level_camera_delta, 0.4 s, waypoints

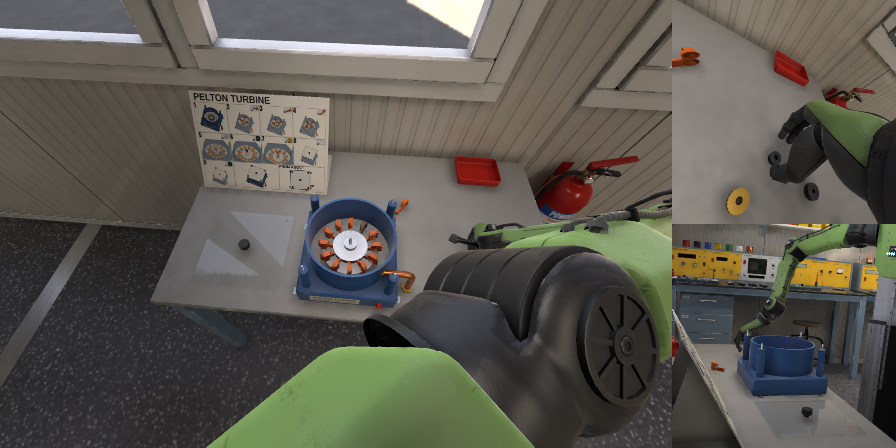R 380 726 379, 2 100 -1, 50 0 86, 44, tips 15 17 124, 24 76 126, 6 76 125, -10 41 66. Base. Head -37 57. Camera 768, 0 84 54, 100 0 0

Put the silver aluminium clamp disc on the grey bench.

R454452514495465469501t500499500i500501500m500501500r500500500 B500500500
